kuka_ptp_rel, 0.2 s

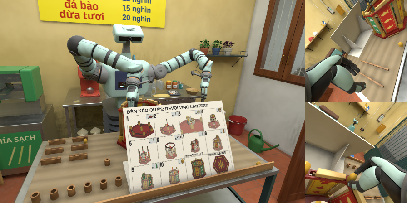R joints 124 46 -109 98 -125 88 -91, 550 -106 209, 11 6 -99, 82 -58 5, 5, tips 13 26 104, 14 49 105, 6 38 52. L joints 25 116 -21 118 131 -50 4, 410 367 192, 0 0 -100, -87 50 0, 29, tips 12 -19 104, 17 -60 106, 3 -60 105. Torso joints 300. Base. Camera 1237 -321 510, -87 38 -33, 39 92 3

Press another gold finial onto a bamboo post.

R: PTP_REL {A1 -0.17, A2 -0.04, A3 -0.05, A4 -0.09, A5 -0.08, A6 -0.14, A7 0.07}
R: GRIP(0.0)
L: PTP_REL {A1 -0.02, A2 -0.16, A3 0.12, A4 -0.06, A5 -0.11, A6 -0.17, A7 0.15}
L: GRIP(29.0)
